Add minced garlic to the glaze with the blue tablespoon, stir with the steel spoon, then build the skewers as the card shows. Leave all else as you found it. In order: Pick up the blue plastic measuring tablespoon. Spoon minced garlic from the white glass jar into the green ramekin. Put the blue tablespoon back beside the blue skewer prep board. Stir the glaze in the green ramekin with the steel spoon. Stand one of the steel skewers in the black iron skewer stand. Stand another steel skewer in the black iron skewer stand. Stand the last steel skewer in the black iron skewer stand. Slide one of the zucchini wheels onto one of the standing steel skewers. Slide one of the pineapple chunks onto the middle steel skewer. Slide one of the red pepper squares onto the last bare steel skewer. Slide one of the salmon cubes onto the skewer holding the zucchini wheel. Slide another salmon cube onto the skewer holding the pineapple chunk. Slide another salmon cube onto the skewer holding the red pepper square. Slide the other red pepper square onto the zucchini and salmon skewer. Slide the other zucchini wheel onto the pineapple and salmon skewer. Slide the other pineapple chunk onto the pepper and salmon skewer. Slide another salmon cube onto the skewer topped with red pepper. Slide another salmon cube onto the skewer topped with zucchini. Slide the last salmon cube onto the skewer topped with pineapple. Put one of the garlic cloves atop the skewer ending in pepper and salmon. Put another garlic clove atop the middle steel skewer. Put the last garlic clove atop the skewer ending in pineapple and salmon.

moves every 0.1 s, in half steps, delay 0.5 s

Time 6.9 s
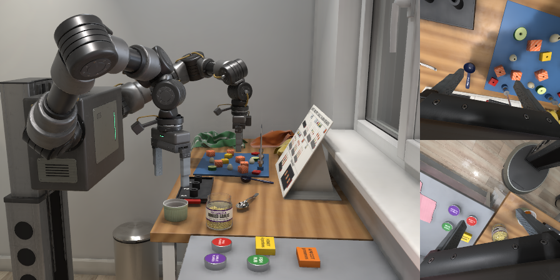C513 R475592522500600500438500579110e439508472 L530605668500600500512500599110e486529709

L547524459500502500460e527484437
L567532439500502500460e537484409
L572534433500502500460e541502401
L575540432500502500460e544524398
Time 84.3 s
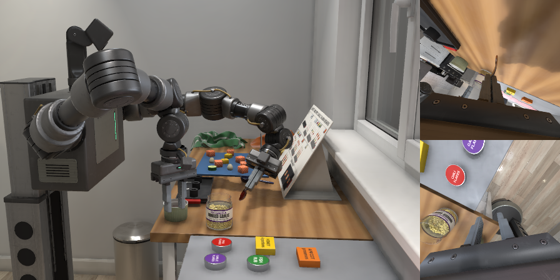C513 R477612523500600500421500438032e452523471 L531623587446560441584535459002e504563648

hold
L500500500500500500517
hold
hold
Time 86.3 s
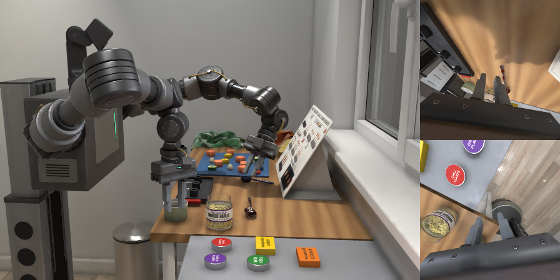C513 R477612523500600500421500438032e451523470 L533615619458584466582519446019e501537671

L492492597517522470500
L491492594517522470500
L494492579513518475500
L495494561511514481500e475500552
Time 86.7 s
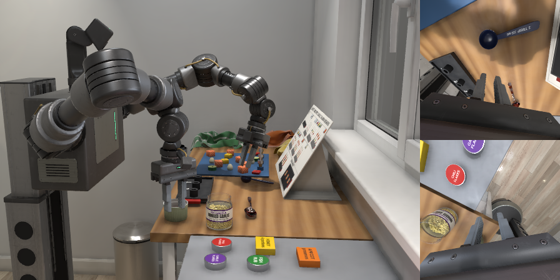C513 R477612523500600500421500438032e451523470 L531614639474595482576508435019e495528687

L497496534506508490500e489508532
hold
hold
hold
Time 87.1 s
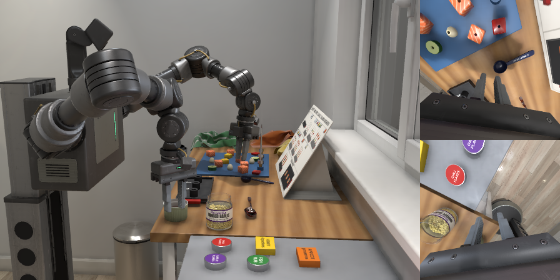C513 R477612523500600500421500438032e451523470 L529612659493600496565501424019e487522701

B499500500
B492500496
B479500489
B465501481
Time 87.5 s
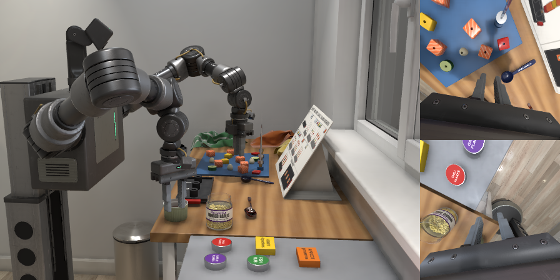C513 R477612523500600500421500438032e452523470 L529612665500600499562499421019e486523706

B452501475
L491494498 B443501472
R496498499 B438502470
L499500502 B440502468
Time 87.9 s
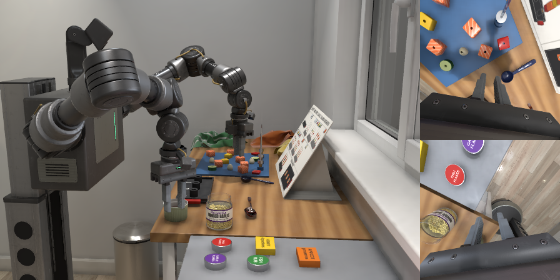C513 R475612523499600500421499439032e446523470 L528612664499600500561500421019e483523705

B444502471
B453501478
B466501484
R506502502 B481500492
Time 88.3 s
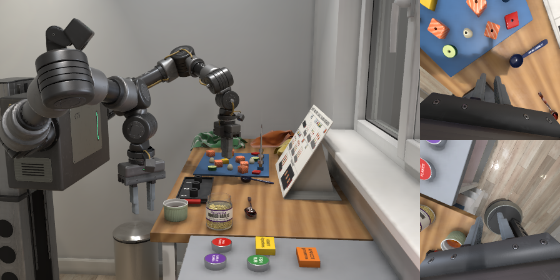C513 R448612520500600500417500445032e414523469 L511612657500600500555500417019e469523700

L509506502 B493500494
B500500490
B501500483
B500500486
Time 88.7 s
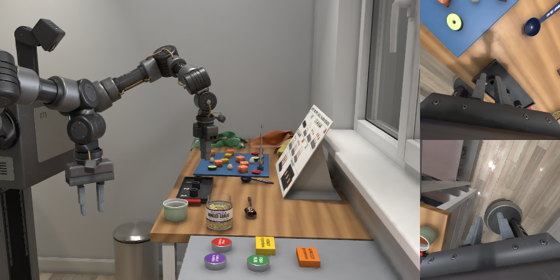C513 R419612518500600500413500451032e385523470 L493611650500600500549500413019e457523697

hold
hold
hold
hold
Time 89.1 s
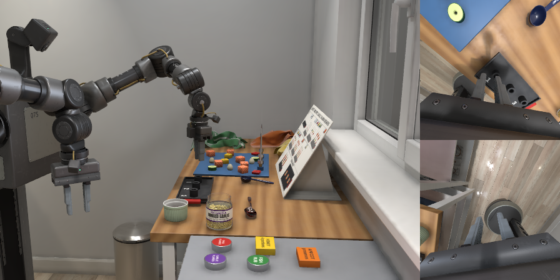C513 R416612518500600500412500453032e381523470 L492612649500600499547500412019e456523696

hold
hold
hold
hold
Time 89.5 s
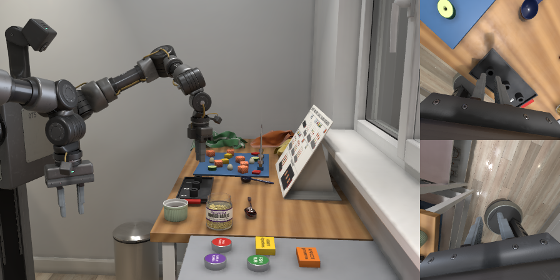C513 R413612516500600500411500455032e378523469 L492612645500600500545500411019e458523693

hold
hold
L527502520505500491505
L558504540508500484504
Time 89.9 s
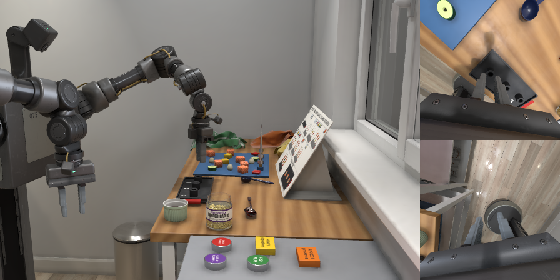C513 R413612516500600500411500455032e378523469 L492612645500600500545500411019e458523693

L580508557512498476500
L591510563515498473503
L595508567514500470500e508522506
L597506568514500470500e508524509
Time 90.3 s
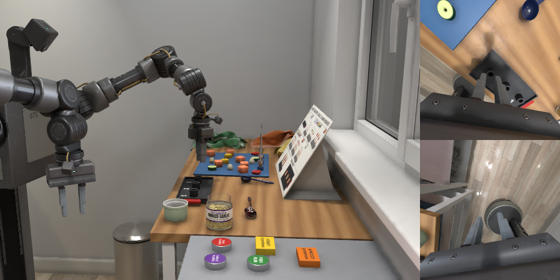C513 R413612516500600500411500455032e378523469 L493612645500600500545500411019e458523693

L597506568514498470500e511534512
L595506567514498470504e514540512
L594508568516500472500e514550514
L594508566516500472500e514552512
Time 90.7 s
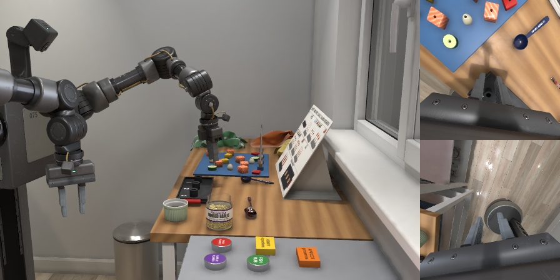C513 R413612516500600500411500455032e378523469 L510614657517598509546500411024e459526694

L582510555511500478500e512546507
L566510542506500487500e511538499
L538508524e507524498
L513504506501500496500e503510500
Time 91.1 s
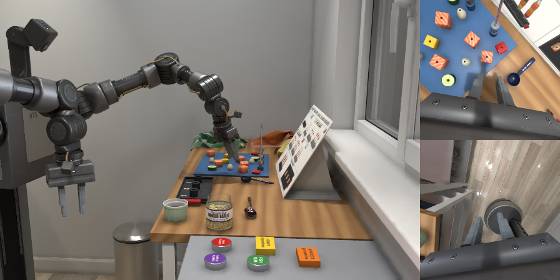C513 R413612516500600500411500455032e378523469 L529615670535592518546500411028e462534696

Le500504503
L500498500
L500500500500500500500
L500500500
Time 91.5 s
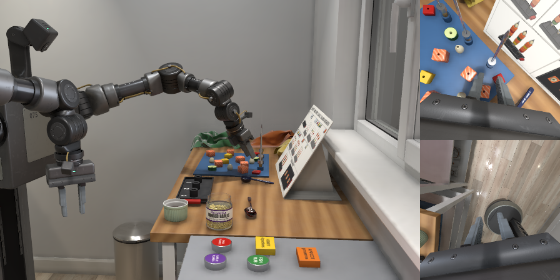C513 R413612516500600500411500455032e378523469 L545617681546585524546500411028e464542696

L503500500
L515504507
L528510516
L534512518e512528486
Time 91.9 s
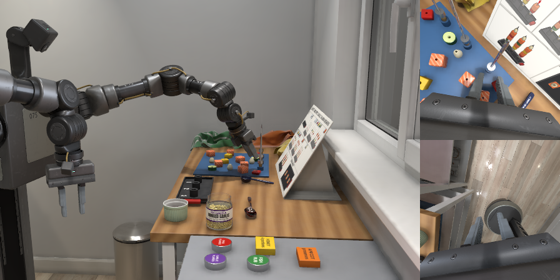C513 R413612516500600500411500455032e378523469 L545617681547585525546500411028e464542696

L531512516e512528486
L518508510
hold
hold
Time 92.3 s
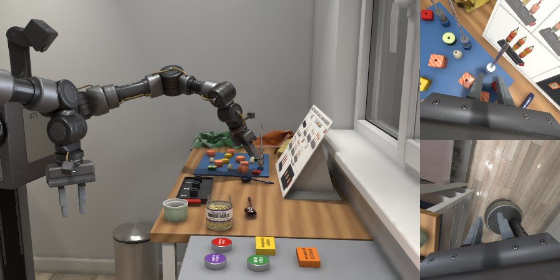C513 R413612516500600500411500455032e378523469 L547618682547585525546500411028e465544695

L500498500500500500472
hold
hold
hold
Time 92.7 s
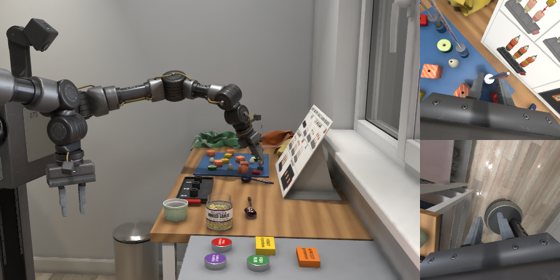C513 R413612516500600500411500455032e378523469 L553620685547585525546500411028e466547693

hold
hold
L498494499
L498472499
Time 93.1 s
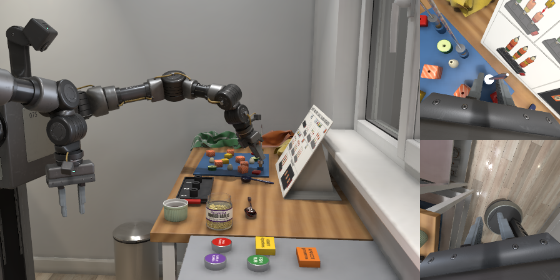C513 R413612516500600500411500455032e378523469 L553620685547585525546500411018e466547693

L494446498
L470442480500508500500
L441452461500516500500
L418470445500520500500
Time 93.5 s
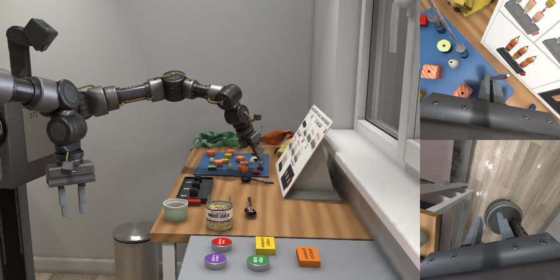C513 R413612516500600500411500455032e378523469 L553620685547585525546500411004e466547693

L408484439499522502500
L405492433500524503500e476478538
L405494433500526503500e478466523
L405498433500524500500e481466513
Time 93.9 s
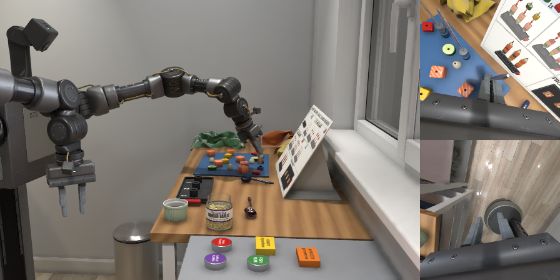C513 R413612516500600500411500455032e378523469 L549611682548585523543500410004e463540698

L400502432499524502500e486476507
L402506433500524503500e491474495
L402510433500526503500e493466486
L402512433499526502500e498470477
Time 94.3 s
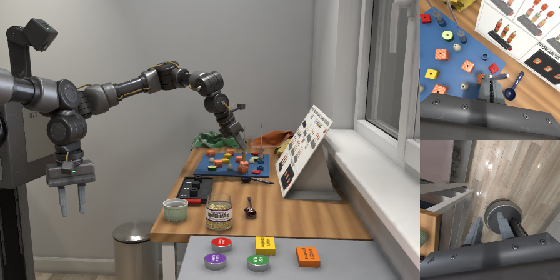C513 R413612516500600500411500455032e378523469 L531607669551585515528500404004e458535706

L405514433499524502500e504480470
L417512443500520503500
L437510457500516503500
L465506476
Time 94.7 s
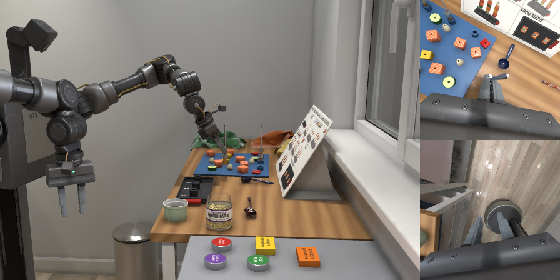C513 R413612516500600500411500455032e378523469 L513607658553585507513500401004e456531706

L486504491500504500500
hold
hold
L500504500
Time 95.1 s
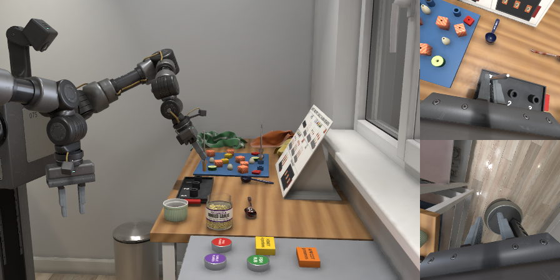C513 R413612516500600500411500455032e378523469 L493609644553585498495500400004e457525699

L497508500
L499516502
L499522502
L500526500
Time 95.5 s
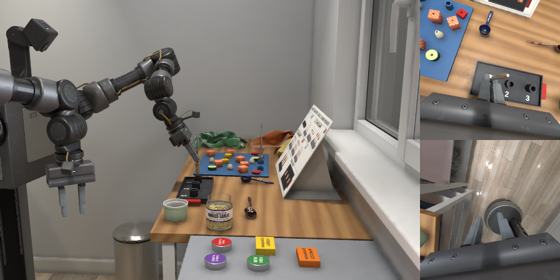C513 R413612516500600500411500455032e378523469 L490610642553585496492500400004e457525698

L500528500
L497528500
L497520500
hold
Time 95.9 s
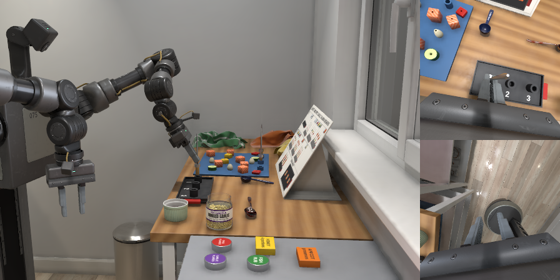C513 R413612516500600500411500455032e378523469 L490612642553585496492500400004e458527698

hold
hold
L497500500499500502524
hold
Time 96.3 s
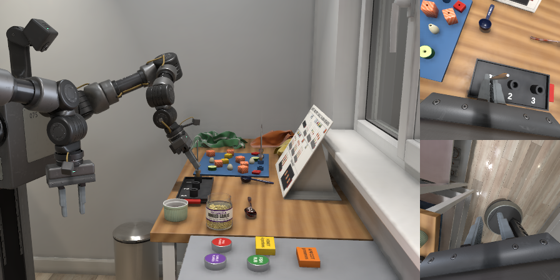C513 R413612516500600500411500455032e378523469 L490618642553585496492500400004e460531697

hold
hold
L500498500
hold
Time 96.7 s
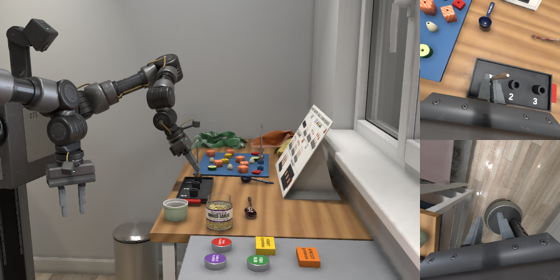C513 R413612516500600500411500455032e378523469 L490619642553585496492500400004e460531697

L500480500
L500448500e480460502
L500416500e466436506
L500398500e453418510
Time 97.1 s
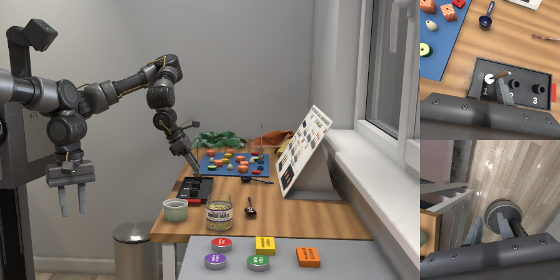C513 R413612516500600500411500455032e378523469 L490619642553585496492500400028e460531698

L500390503500498500500e447420510
L506390508e449436517
L527416527502490501500
L555458556502478501500
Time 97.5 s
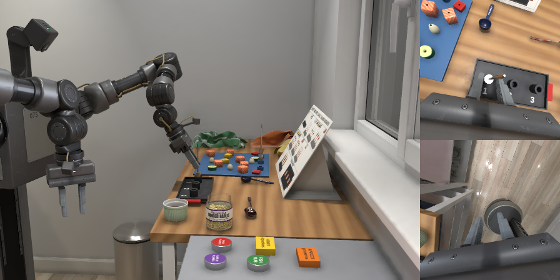C513 R413612516500600500411500455032e378523469 L490612642553585496492500400028e457524699

L573500574500470500500
L581530581500468500500
L578542578501468498500e517534511
L574544577501468498500e519534505
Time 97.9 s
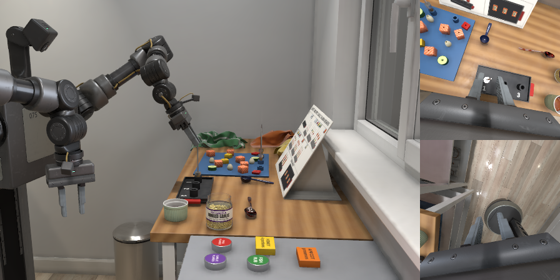C513 R413612516500600500411500455032e378523469 L491590643553585496493500400028e447511703

L572544576501468498500e521534500
L574546577501468498500e524540499
L575548579501468498500e525546498
L575548579500468497500
